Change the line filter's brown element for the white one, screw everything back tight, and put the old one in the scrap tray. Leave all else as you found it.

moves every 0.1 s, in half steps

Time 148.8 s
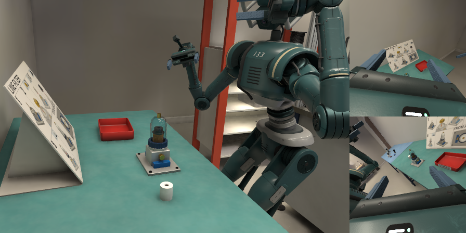C518 R510539550490522403407531517110e543594621 L540486447403514519522532592110e600549411

hold
B501502502
B505508508
B509515516
B514522523
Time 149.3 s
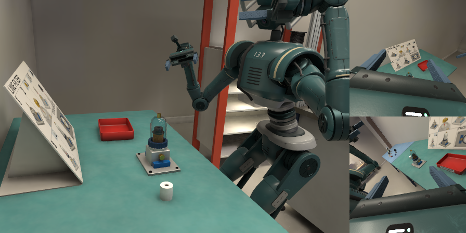C518 R508539543493522403406531514110e540594616 L542486441402514515519532593110e602549407

B517528528
B519532532
B519534535
B519534535
B519532532
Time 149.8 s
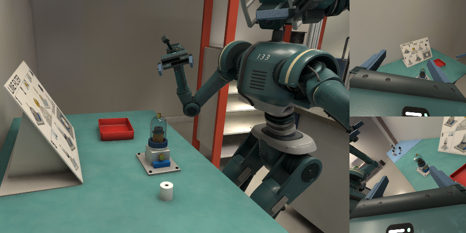C518 R503539511505522403405531503110e526594589 L549486414401514503508532595110e613549389

B517527528
B513521522
B508515515
B504507508
hold
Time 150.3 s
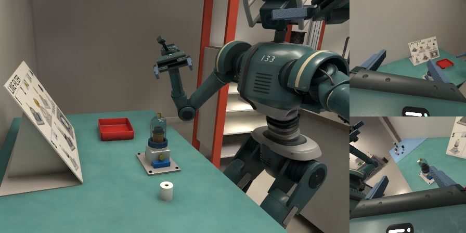C518 R502539495511523403405531497110e519594571 L554486401401513497502531595110e620549378

hold
hold
hold
hold
hold
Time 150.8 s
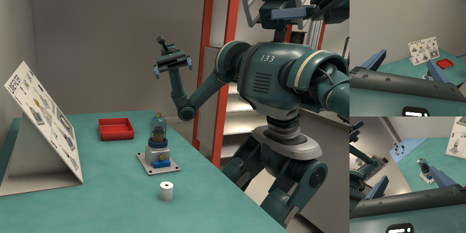C518 R502539496511522403405531497110e519594571 L554486402401514497502532595110e620549379

R499502496505502493500 L496508501501500499500
R498504489511504485500 L489520499502498496500
R493510471524512467500 L475546499506494489500
R491516454538520447500e443452479 L462570499509492483500
R490518444549530434500e431438460 L450590499511490479500
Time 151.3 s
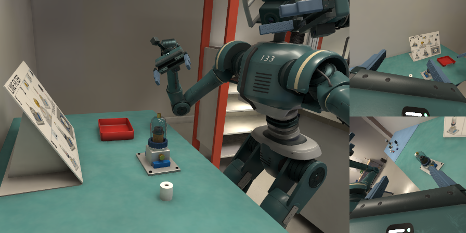C518 R501541488510540409419557516110e511588569 L547498401403523494500527596110e619553379

R487520441553538430500e430428453 L448598499512490478500
R487520441553546433500e429410467 L446600500514490477500
R487518441553552436500e433396477 L446600500514488477500
R487518444552560442500e442386472 L448600502512488478500
R487518444554564446500e452384459 L448600502512490478500
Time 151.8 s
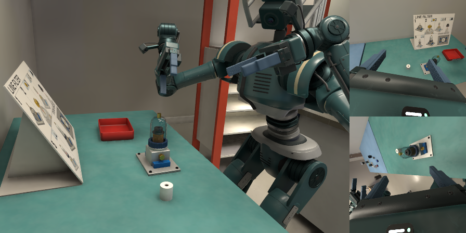C518 R498547472507576436480564574110e494563559 L532525401411544488494515599110e619561382

R489516443552570453500e466386447 L448600502513490475500
R489516443552574459500e479388438 L446598500513490475500
R489514443550576466500e492386429 L446598500514488477500
R487514444548580473500e507386421 L448600502514488477500e476514503
R489512446546582480500e523390412 L448596502512490478500e460522509
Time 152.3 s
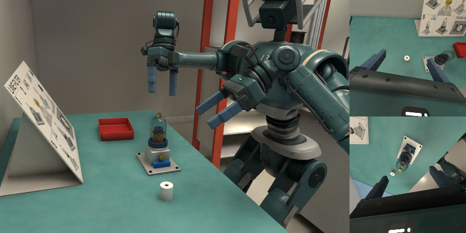C518 R494551457502597475555519581110e490533542 L518552401424564486486505599110e613564383

R491510449545584487500e537400404 L450590502512490478500e448532514
R491508457536582492500e544420414 L459576502511492482500e455530516
R493504469526576496500e541444436 L470552500508494488500
R498502486513556499500e526464466 L484528501503496494500
R500502494506532500500e512482489
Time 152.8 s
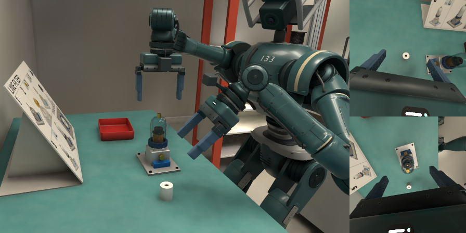C518 R492553449500600500594500534110e500514523 L510568401434573487480500598110e604570386

R500500500500514500500 L500500500500500500500
R501500499
hold
hold
R500500500500500500500 L500500500
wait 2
R500502497
R502506496500500500460
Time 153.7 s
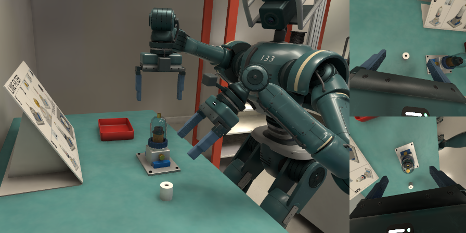C518 R493553449500600500595500530110e500513522 L510568401433573487480500598110e604570386

R503520492
R503534489501500501500
R502552490
R500562494
R499568499
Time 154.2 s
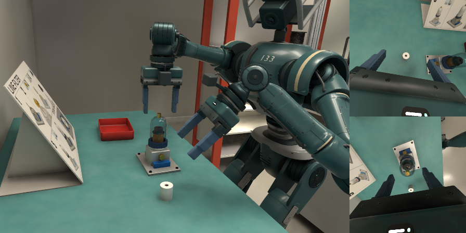C518 R493563447499600501595500530070e499518521 L510568401433573487480500598110e604570386

R499568499
R500564500
R501558501
R500540500
R500520500
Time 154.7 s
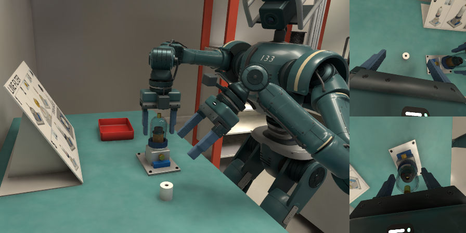C518 R493578447499600501595500530070e498526522 L510568401433573487480500598110e604570386

R500506500
hold
R500500500500502500460
R500500500500502500460
R500500500500500500460
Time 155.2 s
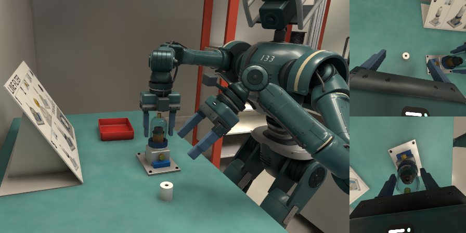C518 R493580447499600501596500529059e498526522 L510568401433573487480500598110e604570386

R500500500500500500460
R500500500500500500460
R500500500500500500490
R500500500501500499490
R500500500500500500490
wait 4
R500500500500482500500
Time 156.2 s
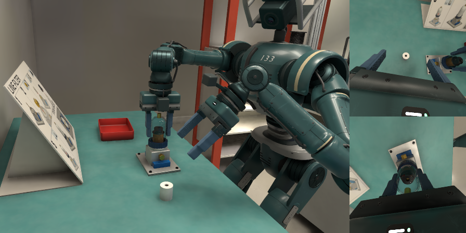C518 R493580447499600501596500530049e498526522 L510568401433573487480500598110e604570386

R500500500500460500500
R500500500501428499500
R500500500501400499500
R500500500501388499500
R500500500501388499500
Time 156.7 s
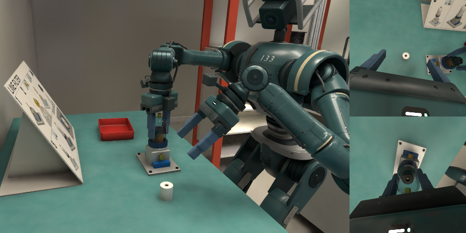C518 R493580447499600501554500584049e498527522 L510568401433573487480500598110e604570386

R500500500500388500500
R500500500500388500500
R500500500501388499500
R500500500500386500500
R500500500500386500500
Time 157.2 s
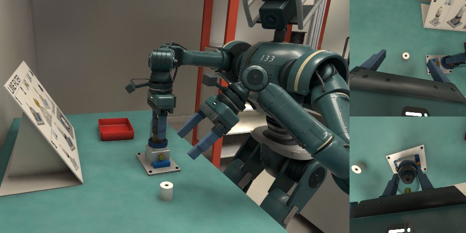C518 R493580447500600500455499590049e497528522 L510568401433573487480500598110e604570386

R500500500501388501500
R500500500501388501500
R500500500500388500500
R500500500500388500500
R500500500501386501500
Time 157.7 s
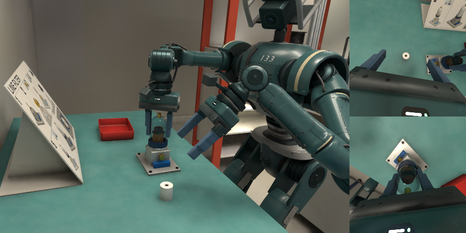C518 R493579447500600501400500507049e497528522 L510568401433573487480500598110e604570386

R500500500500386500500
R500500500500388500500
R500500500500388500500
R500500500500388500500
R500500500500388500500
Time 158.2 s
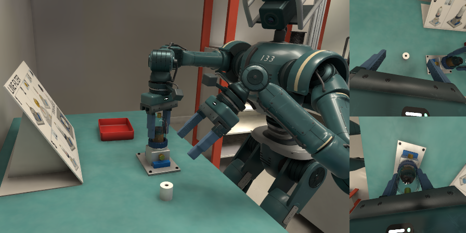C518 R493579447500600501443500418049e497528522 L510568401433573487480500598110e604570386

R500500500500386500500
R500500500500386500500
R500500500500388500500
R500500500500388500500
R500500500500388500500
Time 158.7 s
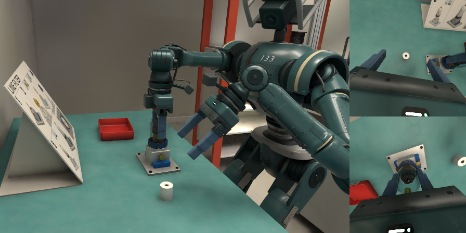C518 R493579447500600501543501409049e497529522 L510568401433573487480500598110e604570386

R500500500500388500500
R500500500500394500500
R500500500500418500500
R500500500500448500500
R500500500500476500500
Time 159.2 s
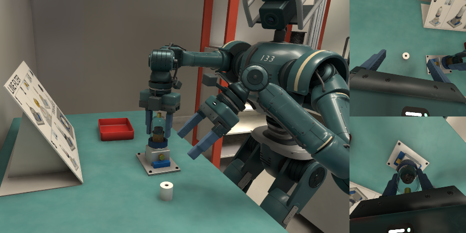C518 R493579447499600501595501469049e497529522 L510568401433573487480500598110e604570386

R500500500500492500500
hold
hold
R500500500500518500513
R500500500500540500500
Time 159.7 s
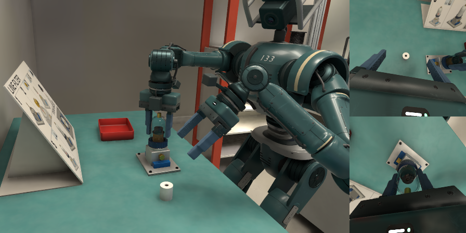C518 R493579447499600501596501471049e497529522 L510568401433573487480500598110e604570386

R500500500500570500500
R500500500500596500500
R500500500500608500500
R500500500500612500500
R500500500500612500500
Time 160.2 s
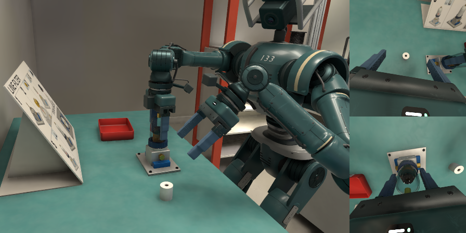C518 R493579447499600501538501408062e498529522 L510568401433573487480500598110e604570386

R500500500500612500500
R500500500500612500500
R500500500500612500500
R500500500500610500500
R500500500500612500500
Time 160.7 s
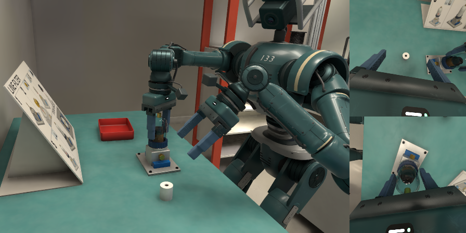C518 R493579447500600501440501420062e498528522 L510568401433573487480500598110e604570386

R500500500501612501500
R500500500501612501500
R500500500499610501500
R500500500499612501500
R500500500500612500500
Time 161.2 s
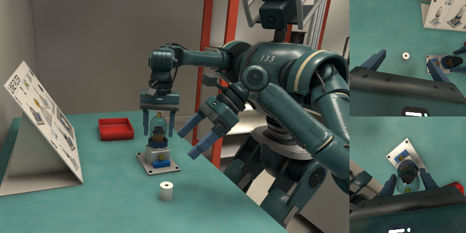C518 R493579447499600501401499510062e498528522 L510568401433573487480500598110e604570386

R501500499500612500500
R500500500500612500500
R500500500500612500500
R500500500500612500500
R500500500500610500500
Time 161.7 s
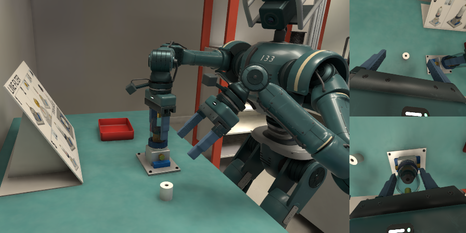C518 R493579447500600501449499586062e498527521 L510568401433573487480500598110e604570386

R500500500501610501500
R500500500501612501500
R500500500500612500500
R500500500499612501500
R500500500500610500500
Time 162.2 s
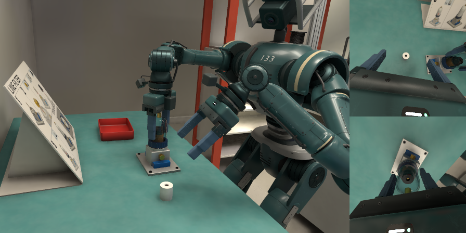C518 R493579447499600501556500583062e498526522 L510568401433573487480500598110e604570386

R500500500500606500500
R500500500500584500500e500502500
R500500500500552500460
R500500500500510500460
R500500500500470500460
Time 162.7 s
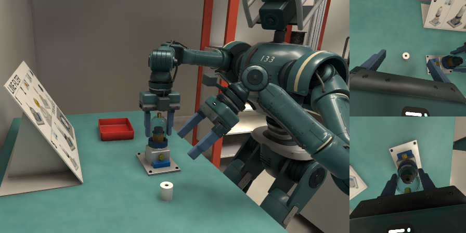C518 R493579447499600501593500536051e498526522 L510568401433573487480500598110e604570386

R501500501500430500460
R500500500500402500490
R500500500501390499490
R500500500501388499490
R500500500500388500500
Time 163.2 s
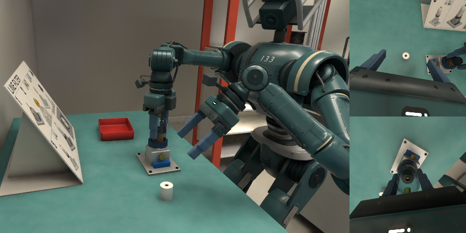C518 R493579447499600501535499594049e498527522 L510567401433573487480500598110e604570386

R500500500501388499500
R500500500501388499500
R500500500501386499500
R500500500501386499500
R500500500501388499500
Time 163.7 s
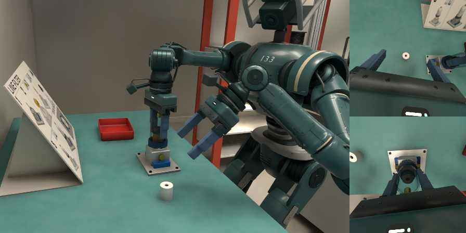C518 R493579447499600500445499583049e497527522 L510568401433573487480500598110e604570386

R500500500501388499500
R500500500501388499500
R500500500501388501500
R500500500501386501500
R500500500501386501500
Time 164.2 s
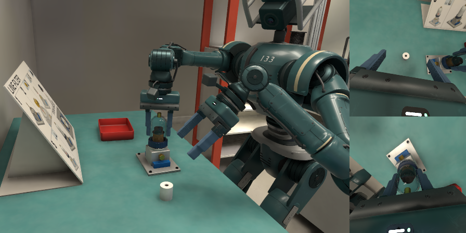C518 R493579447500600500401500485049e497528522 L510568401433573487480500598110e604570386

R500500500501388501500
R500500500501388501500
R501500499501386501500
R501500499501386501500
R501500499500388500500
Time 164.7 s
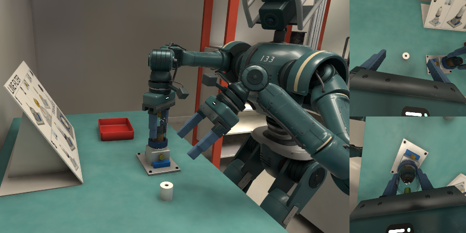C518 R493579447500600501463500407049e497528522 L510568401433573487480500598110e604570386

R500500500500388500500
R500500500500386500500
R500500500500388500500
R500500500500388500500
R500500500500388500500
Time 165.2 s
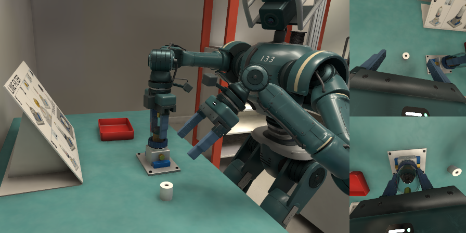C518 R493579447500600501562501421049e498529521 L510568401433573487480500598110e604570386

R501500501500394500500
R501500501500422500500
R501500501500452500500
R500500500500476500500
hold
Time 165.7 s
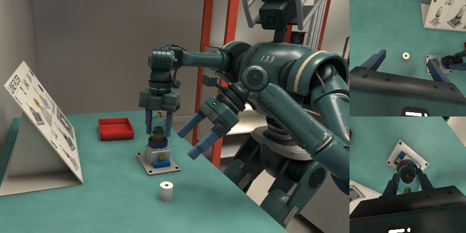C518 R493579447500600501596501472049e498529521 L510568401433573487480500598110e604570386

hold
R501500501500518500513
R501500501500540500500
R500500500500572500500
R499500499500596500500
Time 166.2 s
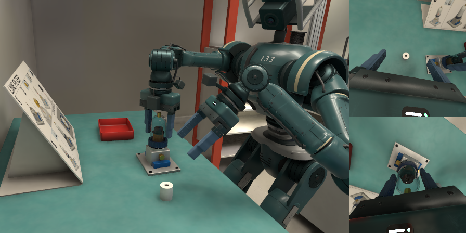C518 R493579447500600501584501446062e498529522 L510568401433573487480500598110e604570386

R500500500500608500500
R500500500500612500500
R500500500500612500500
R500500500500612500500
R500500500501612501500
